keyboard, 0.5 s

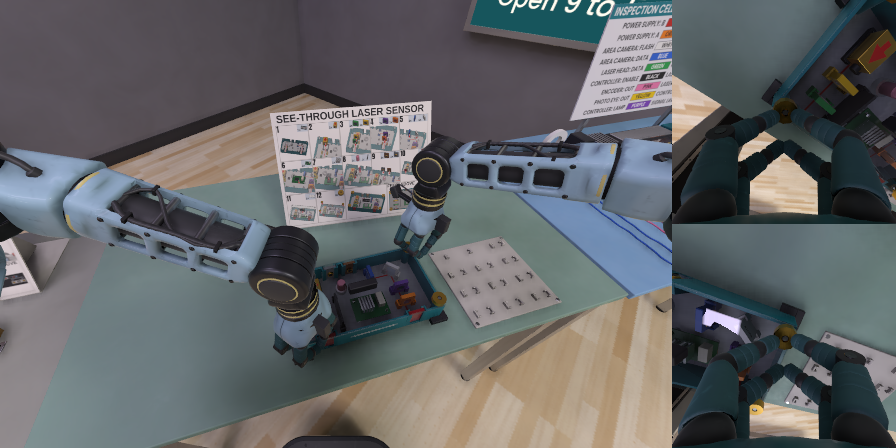R 179 471 369, 4 100 -4, 80 0 60, 11, tips 17 -12 129, 19 15 129, -19 6 128, -19 -7 128. L -45 471 167, 5 100 -3, 59 -1 81, 10, tips 20 14 129, 19 -12 129, -19 -5 128, -19 5 128. Base. Head 0 47. Camera 551, 0 73 68, 100 0 0

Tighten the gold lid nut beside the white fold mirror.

R> d2 r24 w4 q7 z8 thumb 0 -13 2 index 0 14 4 middle 0 17 4 ring 0 -17 4 L> d2 r24 w4 q8 z3 thumb 0 19 6 index 0 -28 12 middle 0 -26 11 ring 0 26 11
